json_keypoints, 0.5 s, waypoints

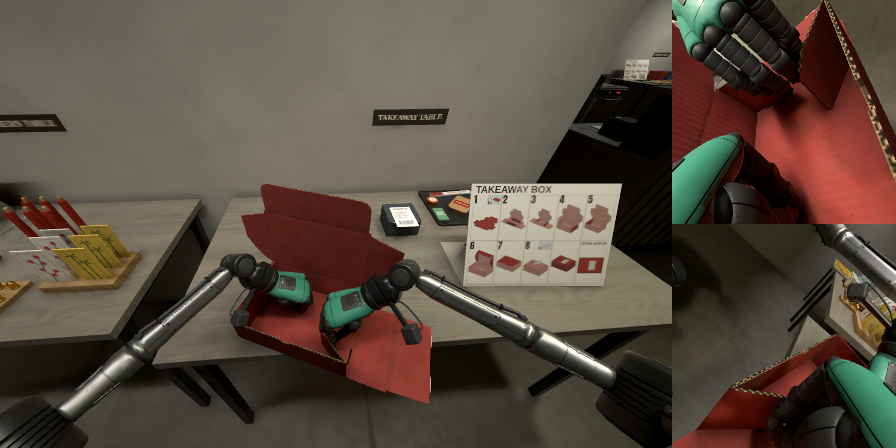R 367 -33 840, -1 14 -99, -6 99 14, 0, tips 15 46 122, 22 51 126, 4 49 124, -12 51 122, -27 52 109. L 469 57 798, 14 -2 -99, 4 100 -1, 0, tips 14 -41 124, 21 -49 125, 5 -49 124, -13 -51 122, -27 -53 109. Base. Head -5 35. Camera 115 -8 1368, 78 -7 -63, -9 -100 1
{"right": {"points": [367.5, -50.1, 958.5, 367.3, -43.0, 838.3, 366.1, -23.2, 841.1], "thumb": [14.5, 45.8, 122.5], "index": [22.0, 51.2, 125.7], "middle": [4.2, 48.6, 124.5], "ring": [-12.1, 50.9, 121.6], "little": [-27.1, 52.5, 109.5]}, "left": {"points": [451.8, 59.0, 916.6, 469.4, 66.8, 797.7, 468.7, 46.8, 798.0], "thumb": [13.7, -41.5, 124.1], "index": [20.6, -48.7, 124.8], "middle": [4.6, -48.9, 124.2], "ring": [-12.7, -50.9, 121.5], "little": [-27.2, -52.8, 109.3]}, "base": [0.0, 0.0, 0.000], "head": [-0.086, 0.612]}

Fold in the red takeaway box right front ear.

{"right": {"points": [364.8, -63.8, 963.7, 365.3, -54.5, 843.6, 364.8, -34.8, 846.8], "thumb": [18.0, 68.1, 111.0], "index": [19.4, 35.1, 118.5], "middle": [5.0, 42.4, 121.0], "ring": [-12.1, 51.6, 121.7], "little": [-27.3, 52.6, 109.5]}, "left": {"points": [452.6, 61.5, 905.1, 469.9, 70.8, 786.3, 469.1, 50.8, 786.3], "thumb": [16.3, -55.4, 119.1], "index": [20.0, -43.0, 122.5], "middle": [3.9, -47.2, 123.4], "ring": [-12.7, -51.2, 121.5], "little": [-27.1, -52.7, 109.3]}, "base": [-0.1, 0.4, 0.000], "head": [-0.083, 0.612]}
